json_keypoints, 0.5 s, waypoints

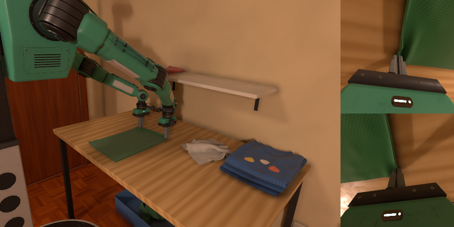R 682 -94 22, -5 -1 -100, 100 2 -5, 3. L 675 144 19, -6 1 -100, -100 -3 6, 3. Base. Camera -225 -965 584, 69 65 -32, 69 -72 4
{"right": {"points": [687.3, -92.6, 141.6, 670.6, -94.3, 22.2, 693.1, -93.9, 21.2]}, "left": {"points": [682.2, 142.8, 139.2, 663.8, 143.3, 20.1, 687.1, 143.9, 18.8]}, "base": [0.0, 0.0, 0.000]}

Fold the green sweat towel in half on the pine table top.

{"right": {"points": [665.1, -93.3, 186.9, 650.5, -94.0, 67.4, 670.5, -93.6, 66.6]}, "left": {"points": [656.0, 144.3, 183.4, 638.9, 144.3, 64.1, 660.2, 145.0, 63.0]}, "base": [-0.4, 0.0, 0.000]}
